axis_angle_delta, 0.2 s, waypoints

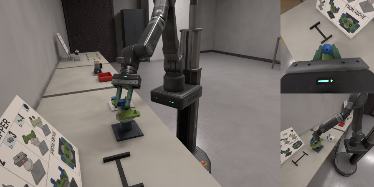R 672 150 1034, 61 30 -74, 44 -90 0, 31. Base. Camera 1112 656 1323, -69 -64 -35, -67 74 -5

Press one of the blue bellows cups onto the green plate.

position: 0.8 0.4 -1.3; rotation: 0.67 -0.56 -0.48 0.3; gripper: 1.9
base: 0.0 0.0 0.0
